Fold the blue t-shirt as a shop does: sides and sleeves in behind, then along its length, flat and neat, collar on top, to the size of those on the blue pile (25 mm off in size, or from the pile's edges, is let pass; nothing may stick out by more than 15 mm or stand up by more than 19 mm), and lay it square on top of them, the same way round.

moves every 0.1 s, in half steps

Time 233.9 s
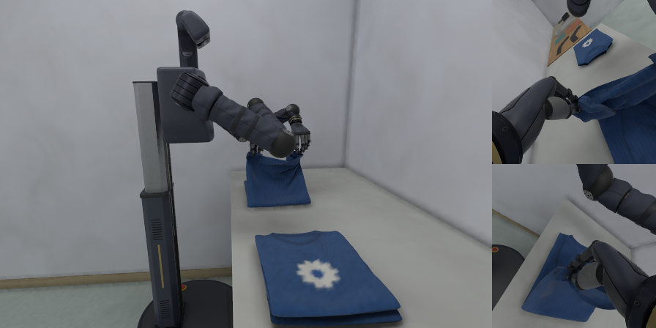C513 R507555547499599485505515599000t515535624i522550626m505551627r488547622l473549609e527530458 L559554550502599485484515598000t516457625i522444627m501449626r487453622l472451609e493541614

R495544558492500501500 L495546558490500499500
R495546552490500499500 L495548552490500497500
R496548548490500499500t505539480 L496548548490500497500
R497548542492500501500 L496548544490500499500
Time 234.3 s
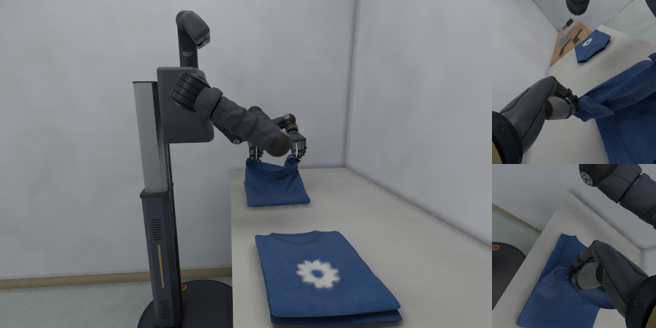C513 R506563557499598478505522597000t515535624i522550626m505550627r488547622l473549609e525532471 L558563560504598479484522596000t516457625i522444627m501449626r487453622l472451609e484544619

R497548538492500501500 L497548540492500499500
R497548536492500499500e495494540 L498548534492500499500
R498546532492500499500e501484536 L498548530492500499500
R499542526492500499500e498490532 L498546528492500499500
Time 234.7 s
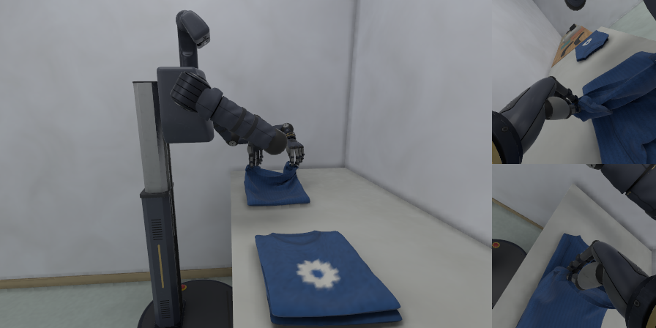C513 R505575566499596470504530595000t515535624i522550625m505550627r488547622l473549609e524532480 L558575569505596471484529594000t516457625i522444627m501450626r487453622l472451609e479547620

R499542522494500501500e490502527 L499542524492500499500
R500538518496500499500 L498536518494500497500
R498530514496500499500 L498532512496500499500
R497518508 L499518508498500500500
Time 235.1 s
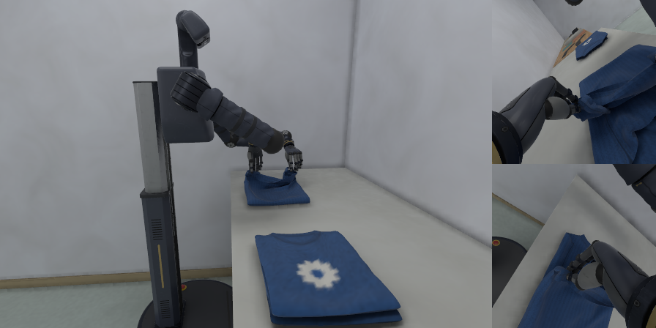C513 R505583570498594466504534594000t515535624i522550625m505550627r488547622l473549609e522533485 L557583573505594467485534593000t516457625i522444627m501450626r487453622l472451609e477549619

hold
L500500500
hold
hold
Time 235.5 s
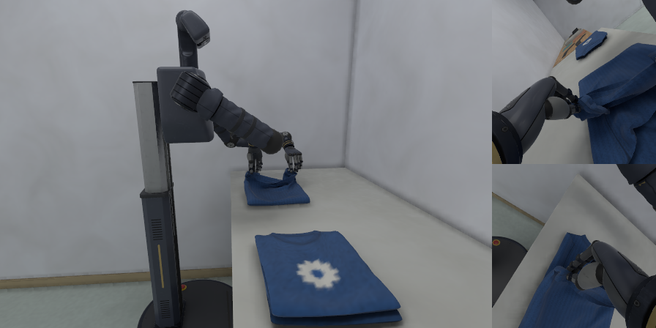C513 R505584570498594466504534594000t515535624i522550625m505550627r488547622l473549609e521533486 L557584574506594466485534593000t516457625i522444627m501450626r487453622l472451609e477549619

hold
hold
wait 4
R500506502498500500500 L500506502496500499500
R499514506494500501500 L497514506494500499500
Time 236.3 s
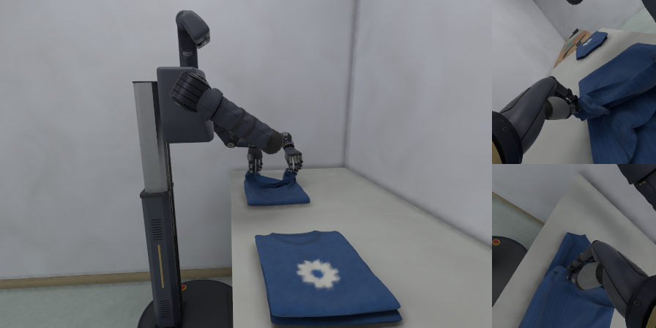C513 R505585571498594465504535594000t515535624i522550625m505550627r488547622l473549609e521533486 L558585574506593465485535592000t516457625i522444627m501450626r487453622l472451609e477549618

R499522508492500501500 L497522508492500499500
R499524510492500499500 L497524510492500499500
R499526510492500499500 L499528510492500499500
R499528510490500501500 L499528510490500499500
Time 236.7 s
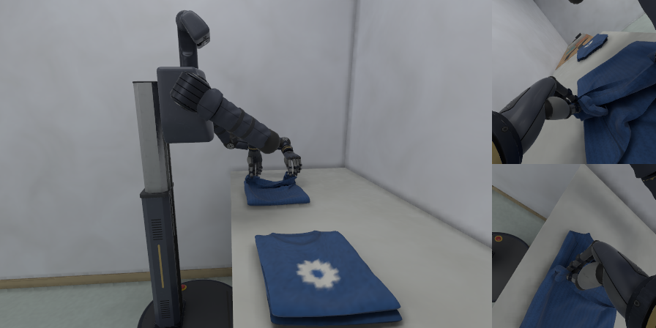C513 R505590573498591459504541591000t515535624i522550625m505550627r488547622l473549609e519533491 L557590576507591459485541590000t516457625i522444627m501450626r487453622l472451609e476550617

R499530508490500501500 L499530508490500499500
R499530508492500501500 L499530508492500497500
R499528508492500499500 L499528508492500497500
R499524506492500499500 L499526508492500499500
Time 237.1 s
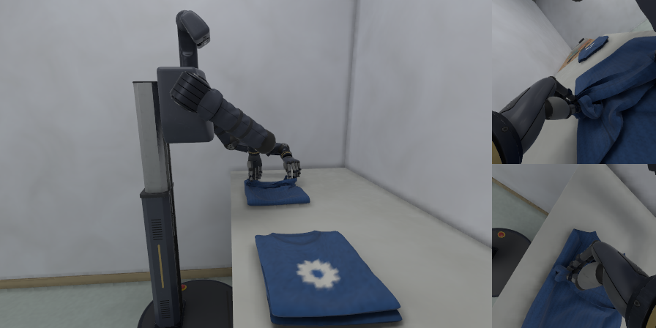C513 R505596574498588453504547588000t515535624i522549625m505550627r488547622l473549609e515534496 L557597577508588453486548587000t516457625i522444627m501450626r487453622l472451609e477552615

R500514502 L499522504494500499500
L500518502496498499500
R500500500 L500510502
L500504500500500500500
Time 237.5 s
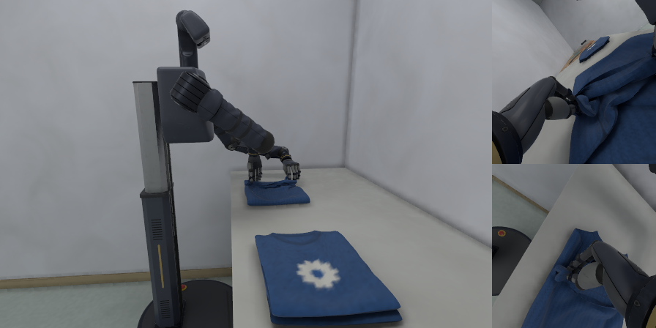C513 R505598574498587452504548587000t515535624i522549625m505550627r488547622l473549609e514535498 L557600578509587451485550585000t516457625i522444627m501450626r487453622l472451609e478552613

hold
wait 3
Rt505538481i497479489m500487493l500501500 Lt504461479i497525488m503510494
Rt503526489i498490495m499496496r499507501l499506501 Lt502476489i498514494m503502497r499493501l498494501
Rt501503498i500509500m500512499r499521502l498515501 Lt500503498i499495499m502489500r498479502l498485501
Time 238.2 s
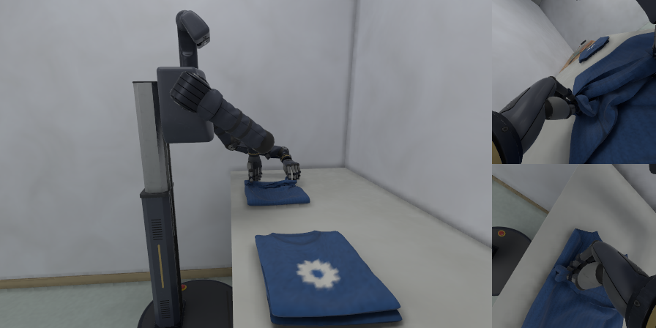C513 R505598574498588452504548587000t514535624i521550625m503550626r488548622l473549609e514535498 L557600578508587451486550586000t516457625i522444627m501449625r487453622l472450609e478552613

Rt501487500i500519501m501519500r500520500l499521500 Lt500518499i499490498m501484500r499480500l500478500
Rt501483500i501521499m501515499 Lt499524500i499485499m501482500r501487499l501484499
Rt500484501i500516499m500513499r501508498 Lt499520500i500486499m501487500r502492498
Rt500494500i500506499m500506499l501506499 Lt499508500i500493500m501494500r501494499l501495499
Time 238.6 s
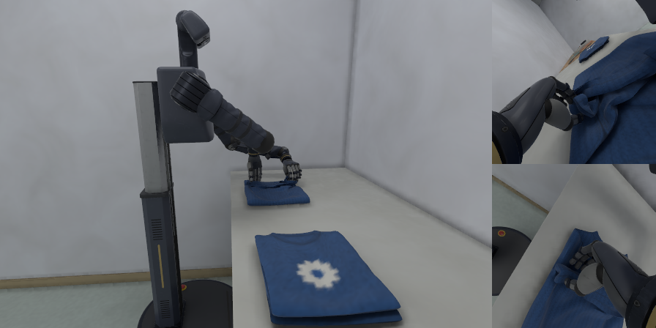C513 R505598574498587452504548587030t515524624i521570625m504568625r487568622l471570610e514535498 L557600578508587451486550586030t515475625i521431626m503431625r487432622l471429609e478552613

Rt500499500m500503500
Li500501500l501498500
Ri500499501 Lt500499500
hold
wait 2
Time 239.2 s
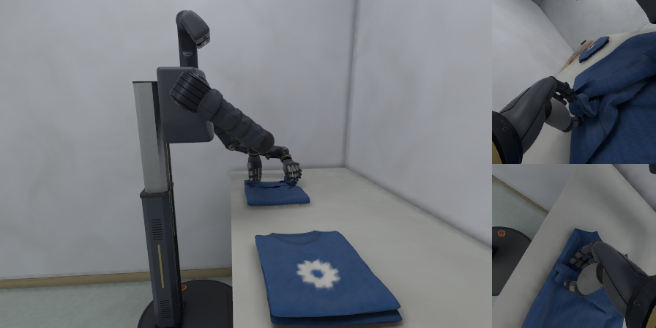C513 R505598574498588452504548587037t515521624i521572626m504572625r488573621l472575609e514535498 L557600578508587451486550585036t515479624i521428625m504427625r487427621l472425609e478552613

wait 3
L500498502
R499498506506500501500 L499494506504500501500
R499496510512498500500 L498490512508500501500
R498490512514498500500 L498488514510500501500
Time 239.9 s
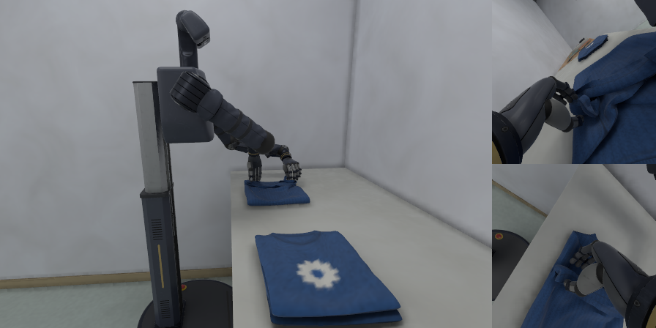C513 R505597576498590457504544590037t515521624i521572626m504572625r488573621l472575609e515535497 L557598580508589454485546587036t515479624i521428625m504427625r487427621l472425609e478551614

R498486512516500500500 L498484512510500501500
R499480508518500500500 L501480510512500502500
R500474502518500498500 L501478508514500504500
R500462498520500499500 L500474502514500504500
